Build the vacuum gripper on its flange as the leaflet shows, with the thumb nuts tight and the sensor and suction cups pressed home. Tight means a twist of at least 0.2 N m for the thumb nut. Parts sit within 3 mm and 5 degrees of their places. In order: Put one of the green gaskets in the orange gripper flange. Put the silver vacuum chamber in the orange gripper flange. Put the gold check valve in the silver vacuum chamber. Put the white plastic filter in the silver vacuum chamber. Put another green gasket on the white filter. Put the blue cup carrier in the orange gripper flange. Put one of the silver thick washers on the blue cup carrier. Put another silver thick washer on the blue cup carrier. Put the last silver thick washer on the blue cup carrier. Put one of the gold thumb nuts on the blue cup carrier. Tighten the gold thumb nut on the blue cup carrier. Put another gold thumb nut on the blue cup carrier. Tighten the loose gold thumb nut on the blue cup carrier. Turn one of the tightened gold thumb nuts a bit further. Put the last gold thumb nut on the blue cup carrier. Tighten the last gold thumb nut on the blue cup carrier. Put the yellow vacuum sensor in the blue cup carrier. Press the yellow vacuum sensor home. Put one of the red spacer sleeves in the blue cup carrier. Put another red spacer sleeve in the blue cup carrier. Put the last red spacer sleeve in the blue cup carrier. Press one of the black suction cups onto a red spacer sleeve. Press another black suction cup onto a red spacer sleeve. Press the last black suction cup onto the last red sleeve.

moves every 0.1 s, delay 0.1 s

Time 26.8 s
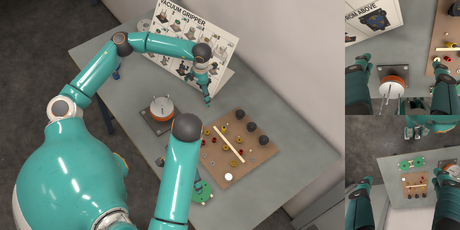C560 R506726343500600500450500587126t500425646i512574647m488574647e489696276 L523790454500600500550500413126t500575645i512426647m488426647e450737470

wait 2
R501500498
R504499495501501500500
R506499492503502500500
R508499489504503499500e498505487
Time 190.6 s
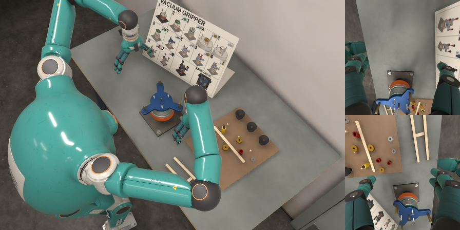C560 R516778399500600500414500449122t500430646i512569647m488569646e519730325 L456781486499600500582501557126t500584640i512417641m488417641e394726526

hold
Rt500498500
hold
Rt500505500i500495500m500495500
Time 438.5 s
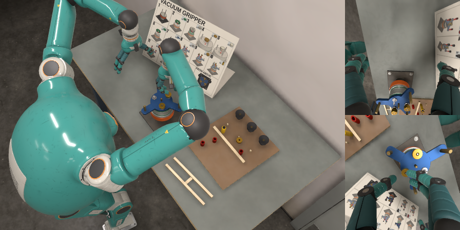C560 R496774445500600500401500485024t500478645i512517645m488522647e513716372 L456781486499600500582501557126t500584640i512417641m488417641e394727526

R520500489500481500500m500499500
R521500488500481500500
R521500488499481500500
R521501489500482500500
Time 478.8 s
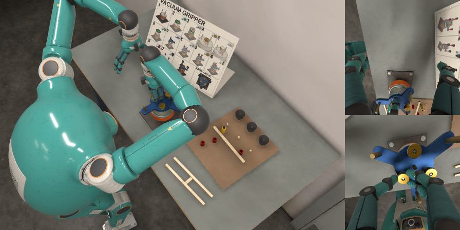C560 R478785446500600500547500412016t500482645i512515646m488517646e514724380 L456781486499600500582501557126t500584640i512417641m488417641e393726526

R500501500500554500500t500509497i500493498e494486498
R500501500500554500500t500507497i500493497m500492497 Le501505501
R500499501500553500500t500509497i500494498m500492498e491482498
R500500500500554501500t500510496i500492497m500490497
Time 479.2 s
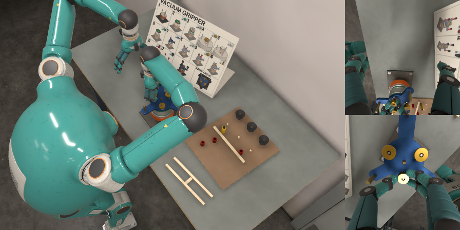C560 R478785446500600500460500408017t500482645i512515646m488517646e511718379 L456781486499600500582501557126t500584640i512417641m488417641e393726526

R500499501500554500500t500511496m500490497
R500500501500554500500
R500499501500549500500
R500499501500541500500
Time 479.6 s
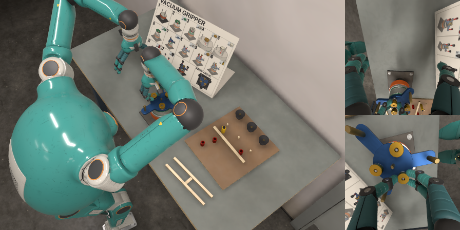C560 R478785446500600500407500464017t500482645i512515646m488517646e508712379 L456781486499600500582501557126t500584640i512417641m488417641e393726526

R500499501500527500500
R500499501500512500500
hold
hold
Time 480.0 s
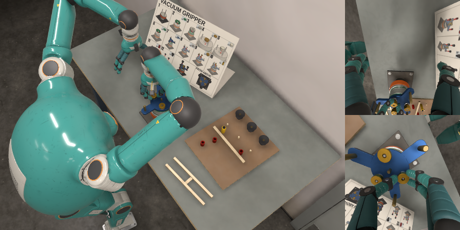C560 R478785446500600500400500496017t500482645i512515646m488517646e506709378 L456781486499600500582501557126t500584640i512417641m488417641e393726526

R500499502500500500500t500508497i500494498m500492497
Rt500503499i500498499m500497499
Rt500499500i500501500m500501500
Rt500498500i500502500m500502500
Rt500497500i500503500m500503500
Rt500497500i500503500m500504500
Rm500503500
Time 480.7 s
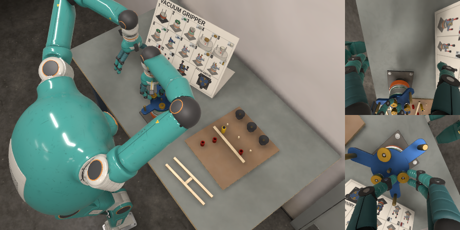C560 R478785446500600500400500497022t500480645i512518646m488519646e506709378 L456781486499600500582501557126t500584640i512417641m488417641e393726526

Rt500499500i500502500
R500500499i500501500
R500498499i500502500m500501500
R500496500t500499500
R500495500
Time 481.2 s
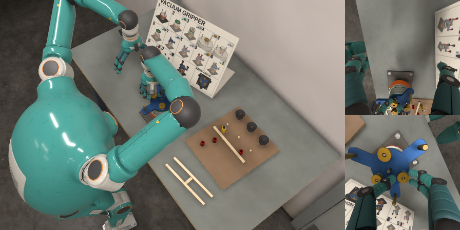C560 R478784446500600500400500496026t500478645i512521647m488522647e506709378 L456781486499600500582501557126t500584640i512417641m488417641e393726526

R500496500500498500500
R500498500500487500500
R500499501500473500500e503504501
R500500501500460500500
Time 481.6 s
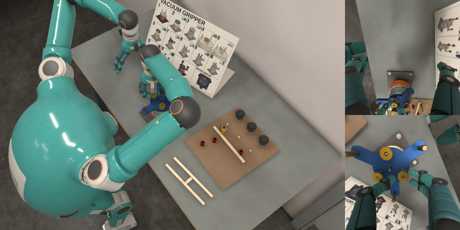C560 R478783446500600500400500493028t500477645i512522647m488522647e506709378 L456781486499600500582501557126t500584640i512417641m488417641e393726526

R499500501500451500500
R500502500500448500500
R500500500501447500500
R499500500500446500500
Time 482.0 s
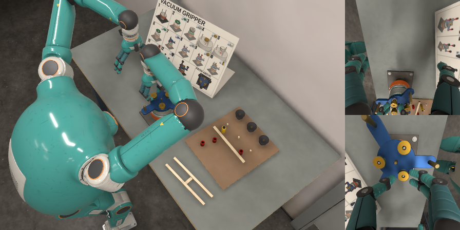C560 R478783446500600500430500429028t500477645i512522647m488522647e509714379 L456781486499600500582501557126t500584640i512417641m488417641e393726526

R499500500500446500500e505511502
R499501500500446500500
R499501499500446500500
R499500500500446500500
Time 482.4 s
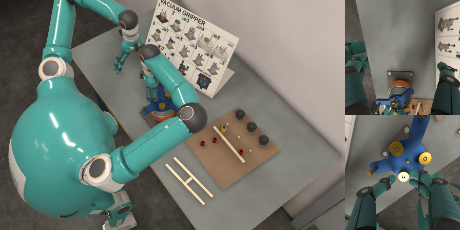C560 R478783446499600500502500400028t500477645i512522647m488522647e512720380 L456781486499600500582501557126t500584640i512417641m488417641e393726526

R500500500500446500500e504511502
R500500500500447500500
R500500499500446500500
R499499500501446500500
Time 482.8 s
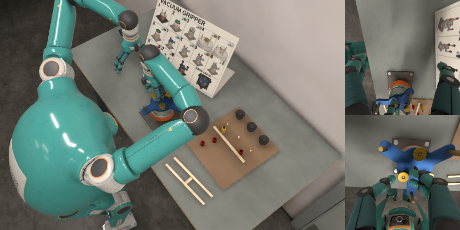C560 R477783446500600499573500432028t500477645i512522647m488522647e514725381 L456781486499600500582501557126t500584640i512417641m488417641e394727526

R499500499500447500500e503510502
R500500499500447500500
R500500499500447500500
R500500500500446500500e502510502
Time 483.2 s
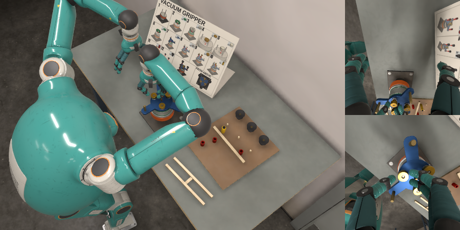C560 R477783445500600500600500505028t500477645i512522647m488522647e516730382 L456781486499600500582501557126t500584640i512417641m488417641e394727526

R501500500500446500500
R501500500500447500500
R501503499499446500500
R501499500500446500500e501507502
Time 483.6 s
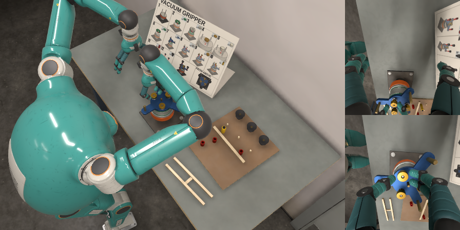C560 R478782445500600500573500568028t500477645i512522647m488522647e517735382 L456781486499600500582501557126t500584640i512417641m488417641e393726526

R500500500500448500500
R500500500500455500500
R500500500500465500500
R500502500500481500500
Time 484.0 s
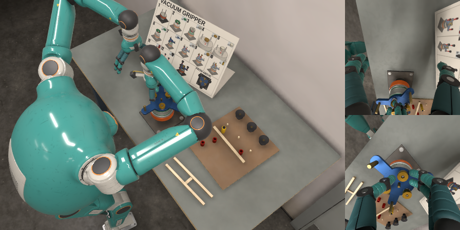C560 R478783445500600500498500600028t500477645i512522647m488522647e517739383 L456781486499600500582501557126t500584640i512417641m488417641e393726526

R500504500500493500500
R500505500
R500504500
hold
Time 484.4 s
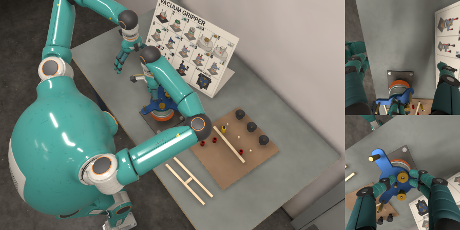C560 R478784445500600500480500598028t500477645i512522647m488522647e518741384 L456781486499600500582501557126t500584640i512417641m488417641e393726526

R500501500
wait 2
Rt500504500i500496500m500496500
Ri500495500m500495500
Rt500505500m500495500
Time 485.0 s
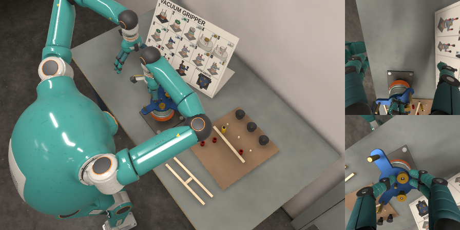C560 R478785445500600500480500598027t500477645i512522647m488522647e518741384 L456781486499600500582501557126t500584640i512417641m488417641e393726526

Rt500499500i500495500m500495500
Rt500499500i500495500m500495500
R500500500i500495500m500495500
Rt500506499i500497499m500497499
Rt500511497i500494497m500494497
